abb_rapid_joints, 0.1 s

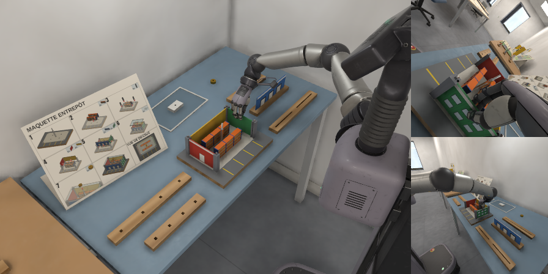R joints 113 64 38 71 -24 -64 -101, 486 -340 828, 3 5 -100, 22 97 5, 5, tips 13 29 105, 21 47 105, 6 46 105, -9 35 49. Torso joints 713. Base. Camera 117 744 1809, 31 -65 -69, -91 -42 -1
MoveAbsJ [112.6,64.2,37.5,70.6,-23.8,-63.8,-101.3], vmax, fine, tool0;
g_MoveTo 5.0;
Set_thumb [12.6,29.0,104.7];
Set_index [20.6,47.1,105.4];
Set_middle [5.5,46.2,105.3];
Set_ring [-8.6,34.9,49.1];
Set_torso [713.2];
Set_base [0.0,0.0,0.0];

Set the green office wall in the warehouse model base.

MoveAbsJ [116.1,64.8,36.7,71.5,-25.3,-65.3,-98.5], vmax, fine, tool0;
g_MoveTo 22.1;
Set_thumb [12.6,19.0,104.7];
Set_index [20.6,58.1,105.4];
Set_middle [5.5,58.2,105.3];
Set_ring [-8.6,33.9,52.1];
